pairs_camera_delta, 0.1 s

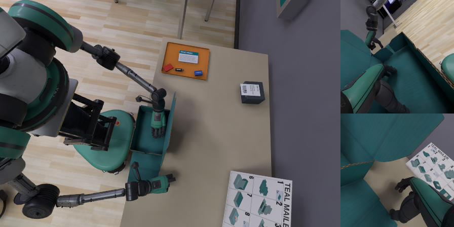R -34 341 891, 14 29 95, 97 -21 -8, 56, tips 12 15 124, 24 86 125, 6 86 125, -10 40 66, -22 39 60. L -85 73 989, -4 35 93, 5 -93 36, 96, tips 13 12 122, 21 -105 124, 8 -107 125, -13 -107 121, -28 -104 102. Base. Camera 1756, 5 -33 -94

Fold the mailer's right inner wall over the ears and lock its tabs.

R: position x=-15 y=-3 z=-7 rotation rx=+0.0 ry=-0.7 rz=+0.2 grip=+15 thumb thumb_x=+5 thumb_y=-16 thumb_z=+0 index index_x=+0 index_y=+0 index_z=+0 middle middle_x=+0 middle_y=+0 middle_z=+0 little little_x=+0 little_y=+0 little_z=+0 | L: position x=+0 y=+1 z=+11 rotation rx=+1.7 ry=-0.7 rz=-0.6 grip=-9 thumb thumb_x=+2 thumb_y=-4 thumb_z=+1 index index_x=+0 index_y=+0 index_z=+0 middle middle_x=-5 middle_y=+8 middle_z=+2 ring ring_x=+0 ring_y=+1 ring_z=+0 little little_x=+0 little_y=+0 little_z=+0 | base forward=+0 left=+0 turn_left=+0.0
